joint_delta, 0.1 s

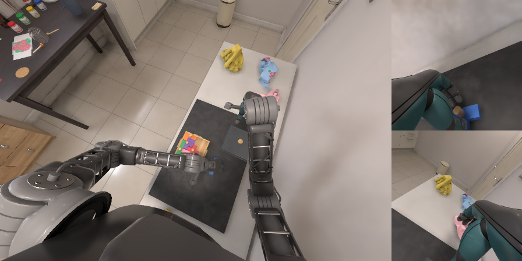R joints 27 2 -31 113 -3 -103 30, 527 -55 311, 0 0 -100, 100 0 0, 96, tips 15 -12 123, 21 106 124, 4 106 125, -13 107 122. L joints 15 29 -73 111 16 -48 10, 271 -60 42, 3 -4 -100, -41 91 -5, 31, tips 15 -24 125, 23 -70 125, 6 -70 125, -10 -40 66. Torso joints 449. Camera 207 21 824, 28 13 -95, 41 -91 0

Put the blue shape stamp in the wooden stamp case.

L500500500500500500500498t500497500i500502500m500502500r500500500
